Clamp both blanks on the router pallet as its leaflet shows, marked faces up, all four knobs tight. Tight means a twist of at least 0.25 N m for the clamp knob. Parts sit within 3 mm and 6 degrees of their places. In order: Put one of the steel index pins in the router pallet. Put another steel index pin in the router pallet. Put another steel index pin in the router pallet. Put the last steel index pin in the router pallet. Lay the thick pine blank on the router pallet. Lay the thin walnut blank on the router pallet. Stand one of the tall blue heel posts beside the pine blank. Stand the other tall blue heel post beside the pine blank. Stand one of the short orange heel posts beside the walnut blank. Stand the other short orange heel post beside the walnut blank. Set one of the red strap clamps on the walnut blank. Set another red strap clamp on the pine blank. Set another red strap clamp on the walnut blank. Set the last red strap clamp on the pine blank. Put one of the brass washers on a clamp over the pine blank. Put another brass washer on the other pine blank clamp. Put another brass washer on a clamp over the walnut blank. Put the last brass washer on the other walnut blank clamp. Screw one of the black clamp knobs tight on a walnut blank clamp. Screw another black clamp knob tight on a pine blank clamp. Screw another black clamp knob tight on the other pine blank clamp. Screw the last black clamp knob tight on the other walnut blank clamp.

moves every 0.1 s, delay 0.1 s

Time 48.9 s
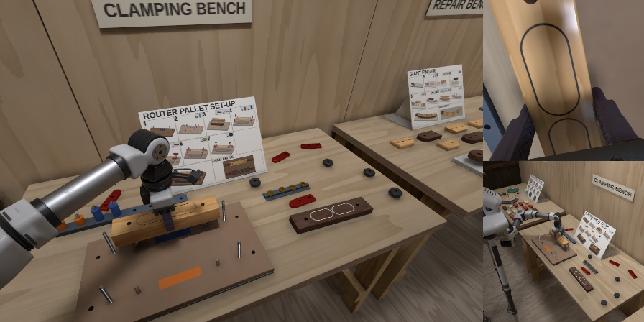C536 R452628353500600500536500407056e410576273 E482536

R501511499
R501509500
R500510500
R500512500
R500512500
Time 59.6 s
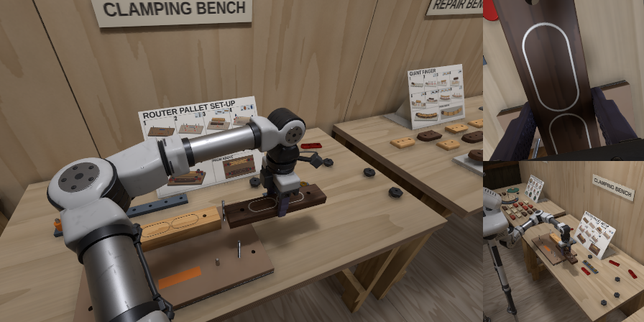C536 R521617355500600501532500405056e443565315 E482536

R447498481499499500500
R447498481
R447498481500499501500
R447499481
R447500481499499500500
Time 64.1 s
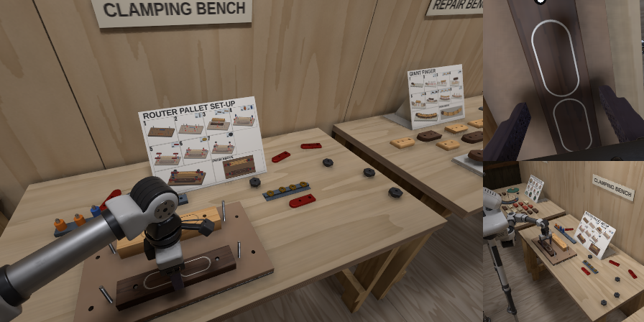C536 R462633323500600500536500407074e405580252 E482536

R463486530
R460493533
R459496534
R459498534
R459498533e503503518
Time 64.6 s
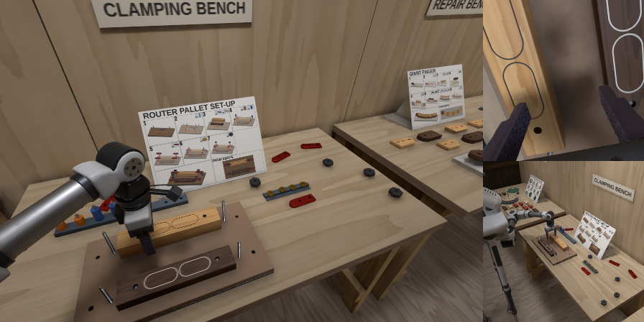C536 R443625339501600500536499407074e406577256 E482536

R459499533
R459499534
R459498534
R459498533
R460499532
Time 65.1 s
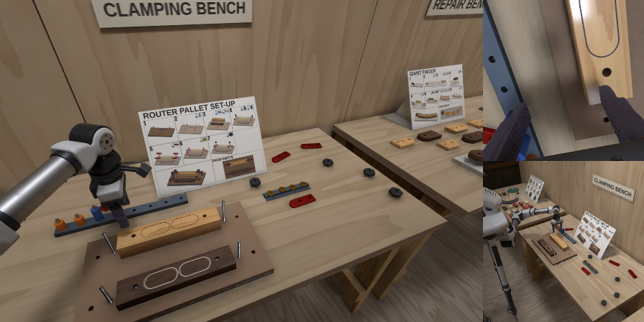C536 R421624357501600499536499407074e408577268 E482536

R463499531
R471499525
R480499517
R489500508
R496500503
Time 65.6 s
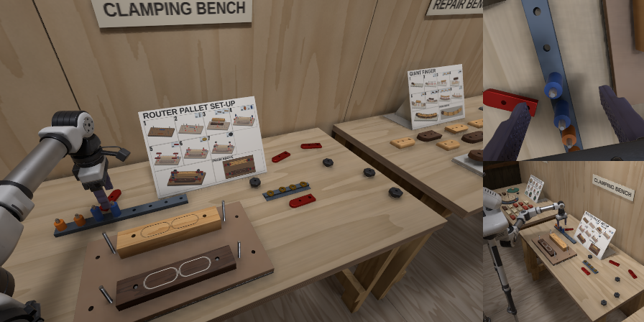C536 R403623371501600500536499407074e414575282 E482536

hold
hold
R501507503500500501470
R501515505
R501519505
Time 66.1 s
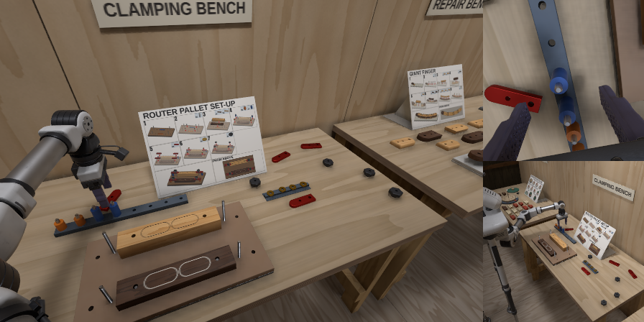C536 R403625373500600500536500407074e414577283 E482536

R500519503
R500520501
R500520500
R499517500
R500515499
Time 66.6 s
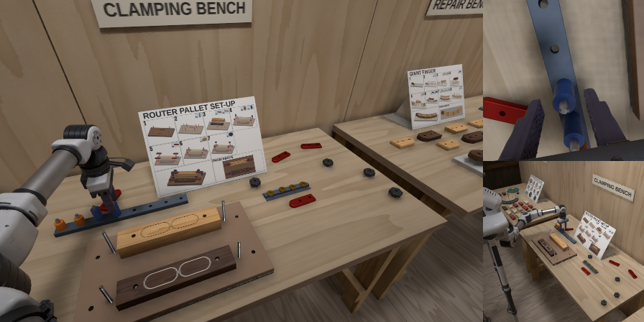C536 R403636374500600500536500407044e414581284 E482536

R500509500
hold
hold
hold
R500500500500500500460
R500500500500500500460
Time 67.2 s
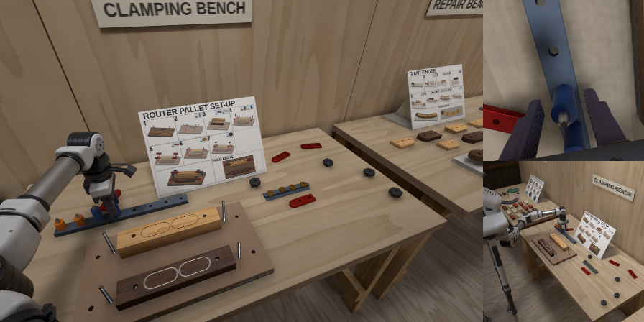C536 R403639374500600500536500407044e414583284 E482536

R500500500500500500460
R500500500500500500462
hold
hold
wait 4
R500490500
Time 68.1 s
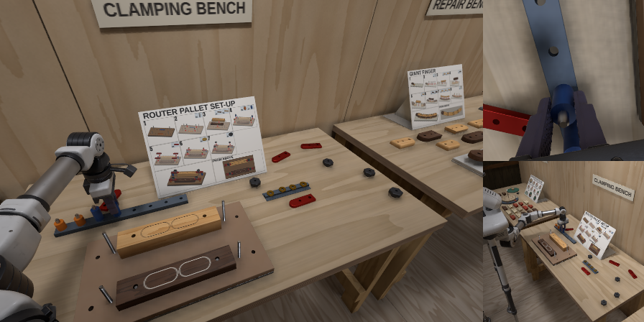C536 R403639374500600500536500407023e414583284 E482536

R501480500
R506470502
R511468505
R514474507
R514484507
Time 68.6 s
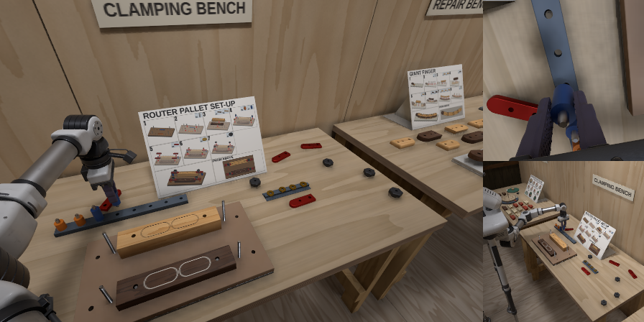C536 R407625375499600500536500407023e416576286 E482536

R509493504
R503498501
hold
hold
R509496505
R520493510
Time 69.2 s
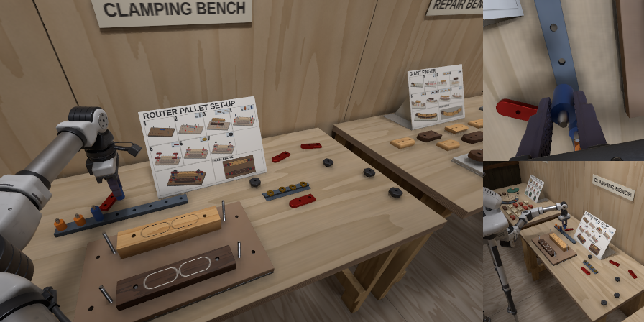C536 R409623376500600500536500407023e416575287 E482536

R533493516
R542494520
R547497522
R549501523
R550504522
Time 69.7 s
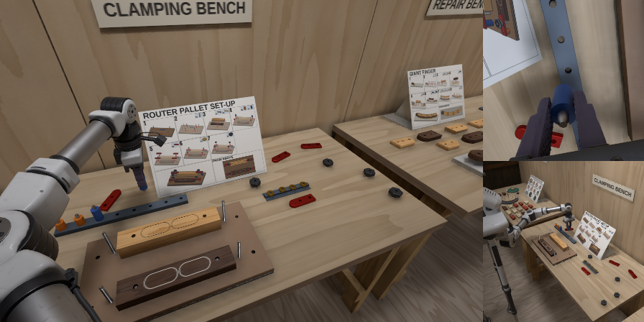C536 R430620386499600500536500407023e424573298 E482536

R551505520500501499500e519505522
R551505516e518508520
R552505513e518505518
R553505507
R554505500
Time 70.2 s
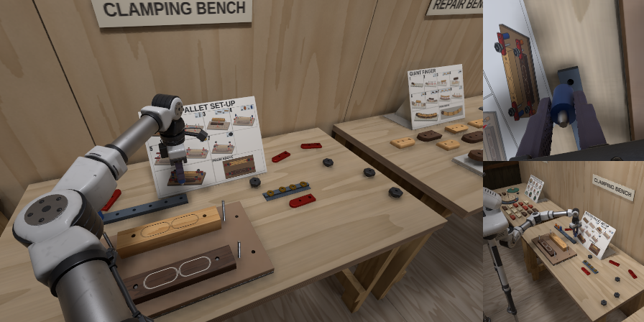C536 R458623395500600500535500406023e434575309 E482536

R553506491
R551506483
R546505475
R541504467
R534503462
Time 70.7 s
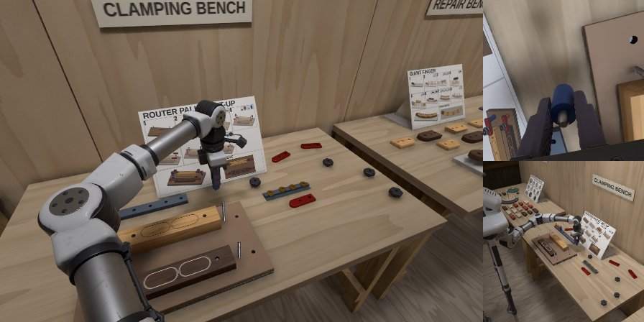C536 R483626389499600500535500406023e436575311 E482536

R528502460
R520502466
R512501475
R505500487
hold
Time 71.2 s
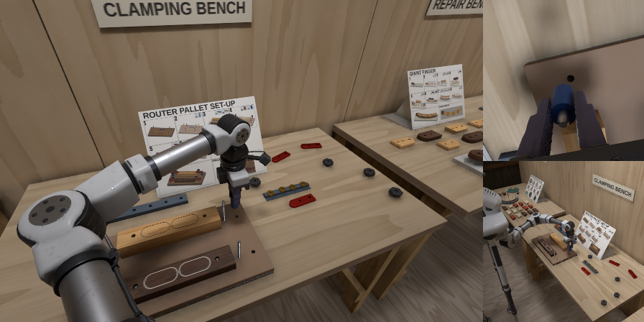C536 R497627370500600500535500406023e431576307 E482536

hold
hold
R503506499
R506512498
R504512499
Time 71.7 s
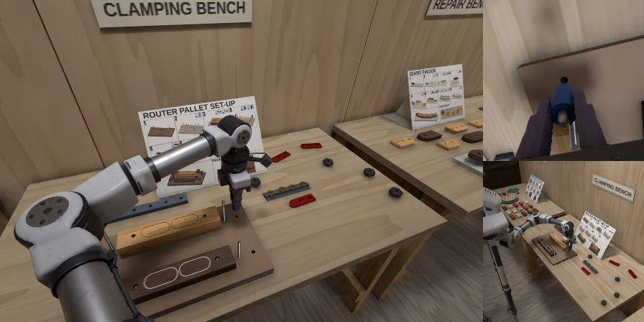C536 R497628369500600500535500406023e431576307 E482536

R499509500
R497508501
R498509501
R499511500
R500511500
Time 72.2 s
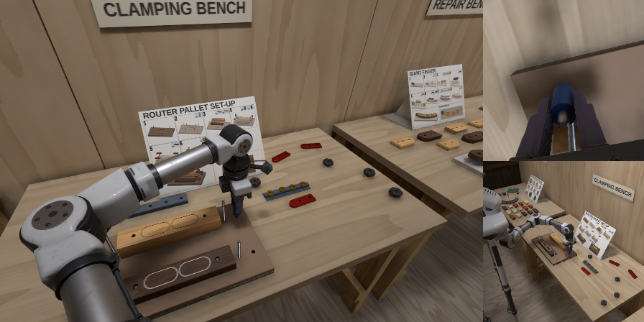C536 R497633369500600499535500406023e431579307 E482536

R500507500
hold
R500501500
Re500503500
hold
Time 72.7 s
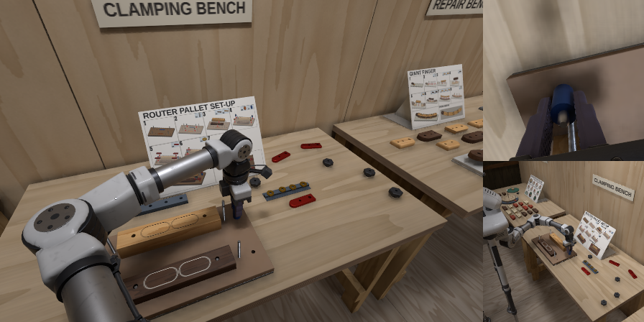C536 R497636369500600500535500406023e431580307 E482536

hold
R500501500500500500521
hold
hold
hold
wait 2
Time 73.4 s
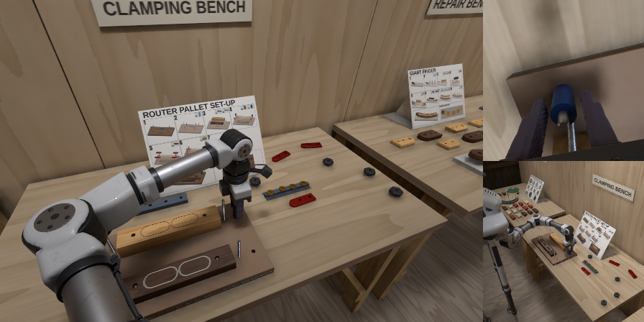C536 R497636369500600500535500406042e431580307 E482536

hold
hold
R500489500
R500476500
R499463500
R494456500
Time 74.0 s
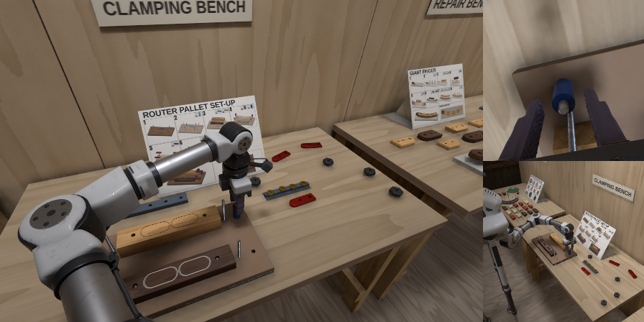C536 R497627369500600500535500406044e431575307 E482536

R480458499
R465465499
R455478499
R449490499e481487474
R446498499e481488472
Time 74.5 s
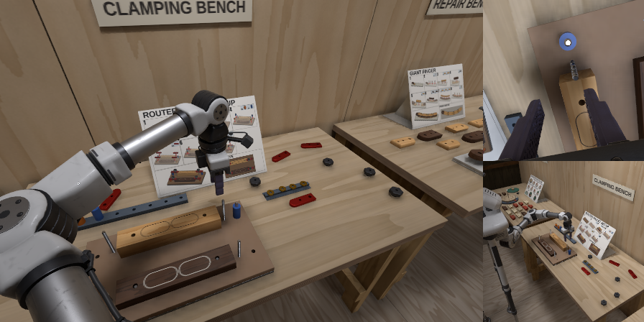C536 R481612369500600500535500406044e427568300 E482536

R446502499e482498474
R447506499
R446508499
R446508499
R447508499
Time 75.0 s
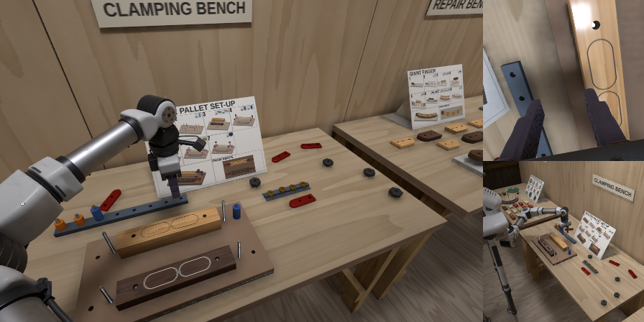C536 R452614368500600500535500406044e417568287 E482536

R447508499500499501500
R446508499
R446507499
R446507499
R447508499
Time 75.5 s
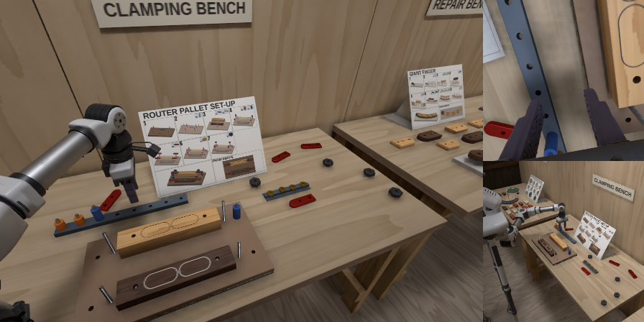C536 R423618368500600500536500407044e413571279 E482536

R447508499
R448507499
R452507499
R462506499
R474504499
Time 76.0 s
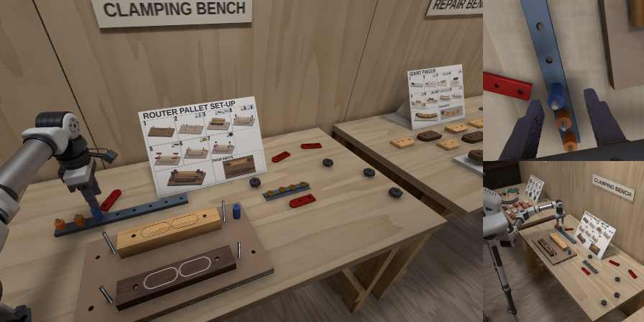C536 R395623367500600499536499407044e413574279 E482536

R487501500
R496500501
hold
hold
hold
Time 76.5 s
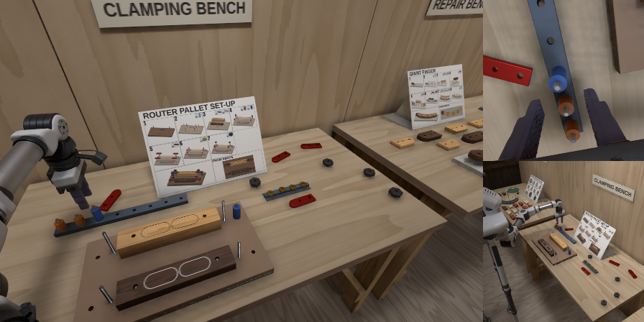C536 R390623367500600500536500407044e413574280 E482536

hold
R502509504
R503519507
R503525506
R501525502
R500523500
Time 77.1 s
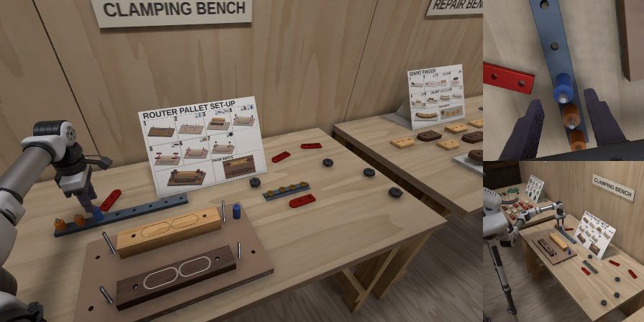C536 R391630369500600500536500407044e413577281 E482536

R499521499
R499513500
hold
hold
hold
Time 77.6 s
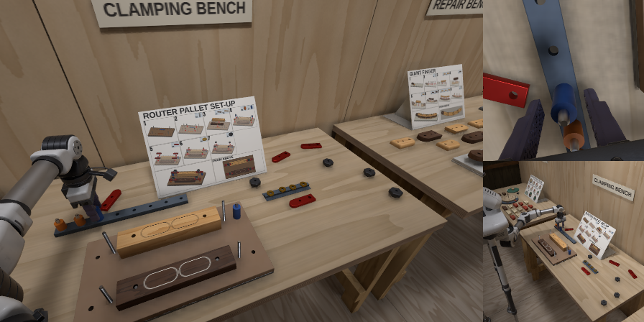C536 R391638369500600500536500407044e413581281 E482536

R500500500500500500460
R500500500500500500460
R500500500500500500460
R500500500500500500460
hold
hold
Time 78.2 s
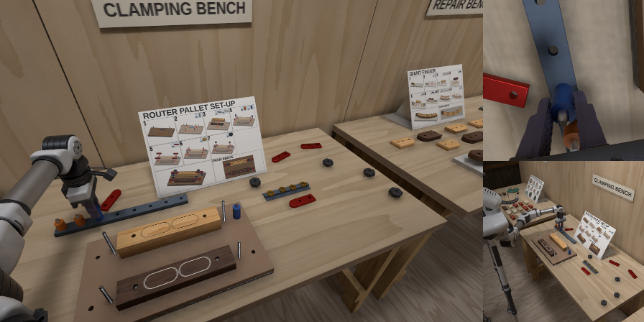C536 R391638369500600500536500407023e413581281 E482536

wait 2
R500489500
R502477497
R507471484
R513473470
R518482459e485496454
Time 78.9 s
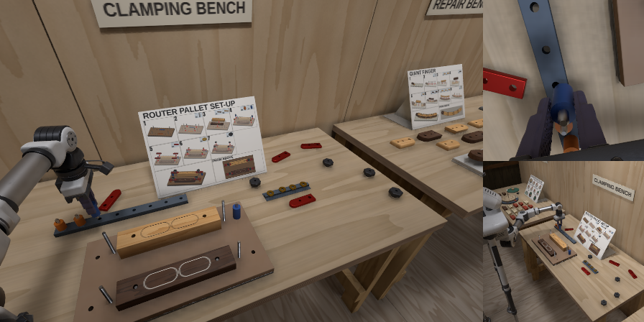C536 R393629364499600500536500407023e412577278 E482536

R521492453500500499500
R521499451
R520501453
R517502463
R512502474
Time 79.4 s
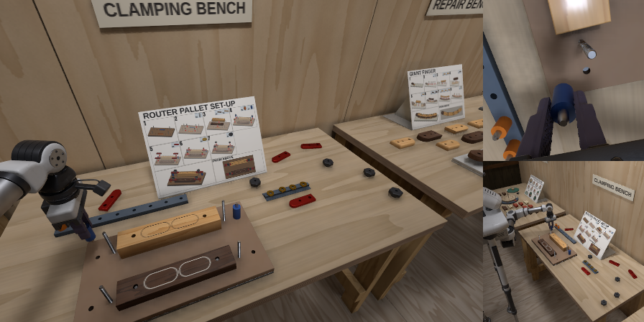C536 R404626340499600501536501407023e406576252 E482536

R506501486
hold
hold
hold
R503504499
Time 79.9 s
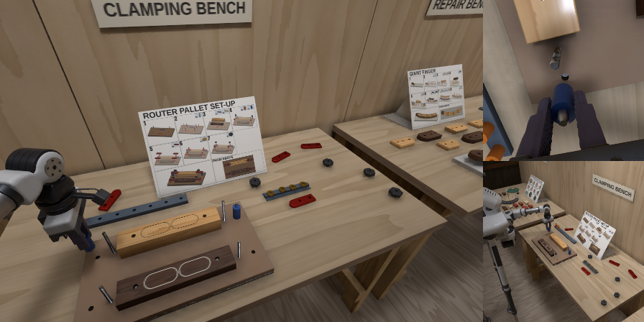C536 R406626335500600500536500407023e405577245 E482536

R505508498
R505509498
R504509499
R501508500
R499508501
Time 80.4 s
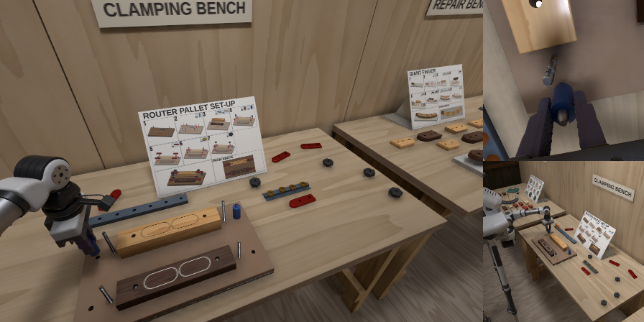C536 R408630335500600500536500407023e405579244 E482536

R498509501
R498509501
R499510501
R500511500
R501508500
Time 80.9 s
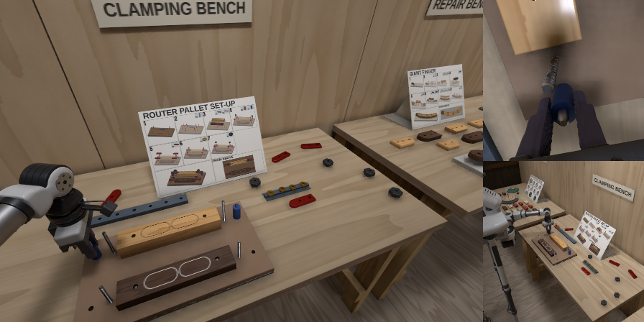C536 R407636335500600500536500407023e405582244 E482536

hold
hold
R500502500500500500521
hold
hold
hold
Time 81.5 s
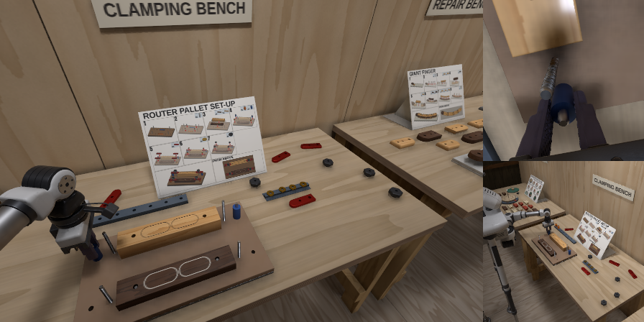C536 R407637335500600500536500407037e405582244 E482536

hold
hold
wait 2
R500488500
R499476501
R491467505
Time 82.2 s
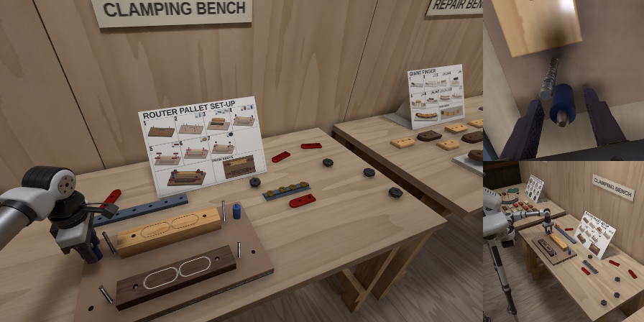C536 R407635335500600500536500407044e405581244 E482536

R481466511
R467478519
R456494525
R452505528
R452510528
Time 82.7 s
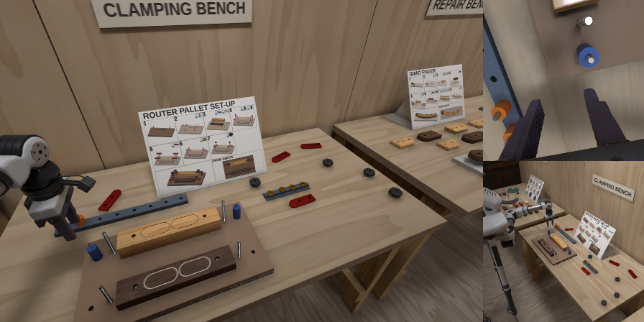C536 R394622343500600500536500407044e406574253 E482536

R453511527
R455511525
R464509520
R475507515
R486504508
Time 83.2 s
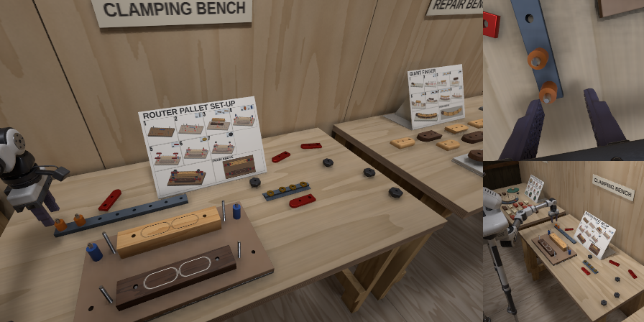C536 R369627357501600500536500407044e412576279 E482536

hold
hold
hold
R501510504
R502519507
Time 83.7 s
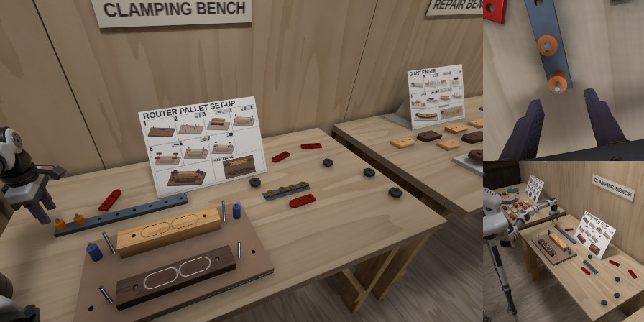C536 R367628358500600500536500407044e413577280 E482536

R502525506
R500525502
R499523500
R500520499
R500512500
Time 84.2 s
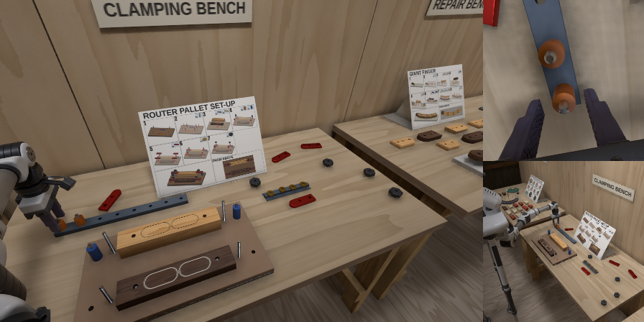C536 R368641360500600500536500407044e413583282 E482536

R500504500
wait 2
R500500500500500500460
R500500500500500500460
R500500500500500500460
hold
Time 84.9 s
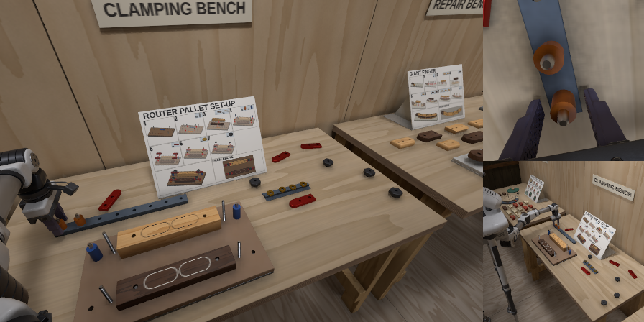C536 R368643360500600500536500407044e413584282 E482536

R500500500500500500469
hold
hold
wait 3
R500489500
R501477499
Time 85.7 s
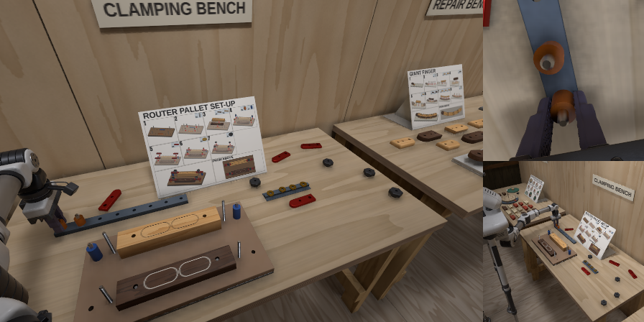C536 R368642360500600500536500407023e413583281 E482536

R504465495
R509459490
R519465479
R528476468
R533488462e486497446
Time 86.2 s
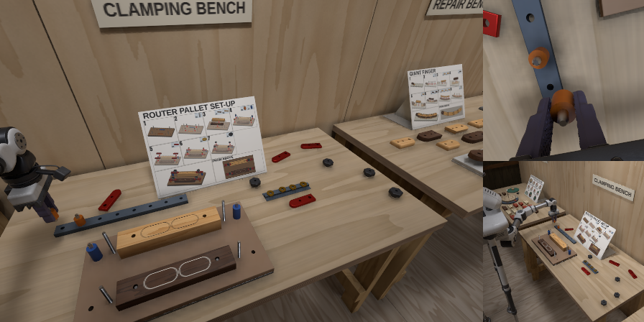C536 R374625354499600500536501407023e410575273 E482536

R535497460e489503450
R535503460
R535506460
R536509460
R535510461
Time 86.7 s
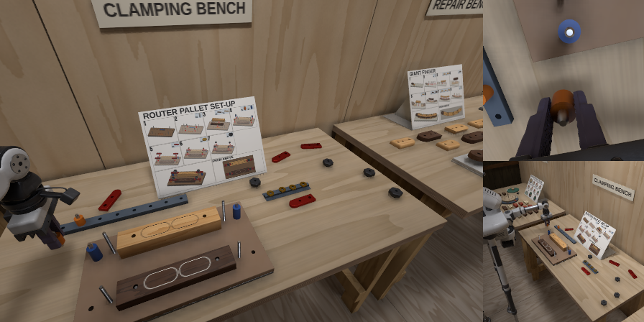C536 R392625332499600501536501407023e405576245 E482536

R535510461
R535510460
R534510461
R532509464
R526507472499500499500
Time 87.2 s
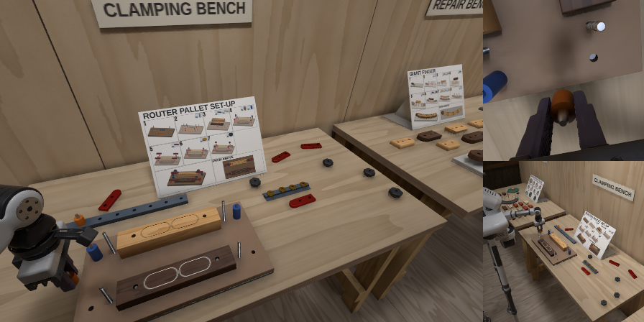C536 R412630309499600501536501407023e409579218 E482536

R518505481
R509503490
R503501497
hold
hold
